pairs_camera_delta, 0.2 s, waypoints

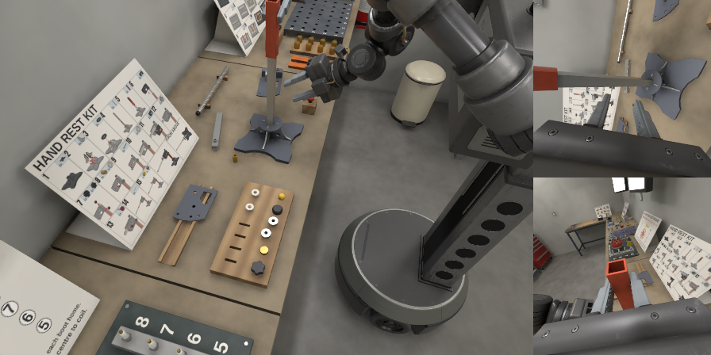R 15 -385 805, -31 90 -30, -94 -26 21, 27. L 71 -236 921, -78 15 61, 53 67 51, 40. Base. Camera 771, 1 -64 -77

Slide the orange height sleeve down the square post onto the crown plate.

R: position x=+1 y=+0 z=+1 rotation rx=+0.0 ry=+0.0 rz=+0.0 grip=-15 | L: position x=+0 y=+0 z=+0 | base forward=+0 left=+0 turn_left=+0.0
